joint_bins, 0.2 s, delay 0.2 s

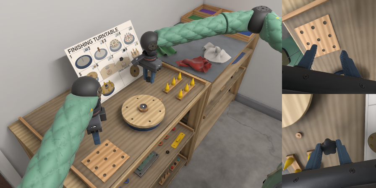R joints 96 24 -99 92 94 -83 -36, 818 14 94, 1 0 -100, 98 22 1, 32. L joints 77 71 -71 120 -91 98 -63, 643 402 133, 0 1 -100, 93 -36 0, 55. Torso joints 630. Camera 162 564 761, 59 -45 -67, -61 -80 0

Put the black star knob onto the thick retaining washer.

131 121 130 137 129 127 119 53 132 128 123 128 129 126 128 128 128
